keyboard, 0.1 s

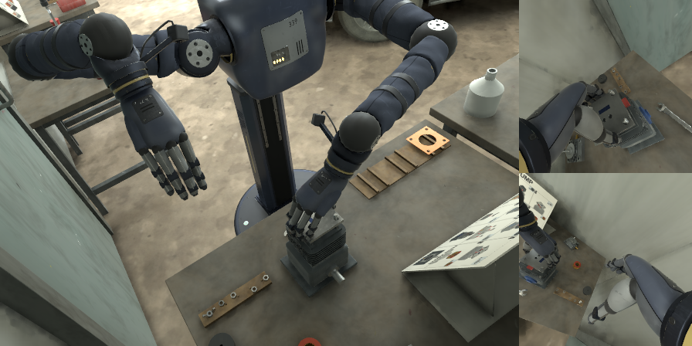R -201 450 444, 0 100 0, 52 0 -85, 96, tips 15 -12 123, 21 106 124, 4 106 125, -13 107 122, -28 104 102. L 5 694 484, -1 100 1, 85 0 52, 83, tips 16 3 125, 21 -95 125, 4 -96 125, -12 -96 121, -27 -93 108. Base. Camera 894, -12 74 66, 99 16 0

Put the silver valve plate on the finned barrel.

L> f2 x15
